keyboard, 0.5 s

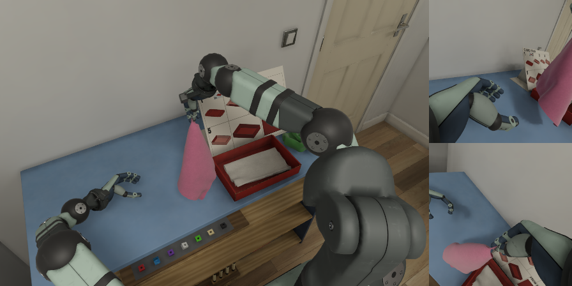R -63 534 631, 1 98 -18, -55 16 82, 0, tips 8 43 103, 17 40 105, 4 59 105, -11 46 102. L -249 752 552, 83 50 24, 26 4 -96, 52, tips 12 -7 104, 17 -72 105, 3 -72 105, -11 -72 102. Base. Camera 911, 0 71 71, 100 0 0

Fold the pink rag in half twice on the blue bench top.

R> a3 r2 s2 i4 q19 l2
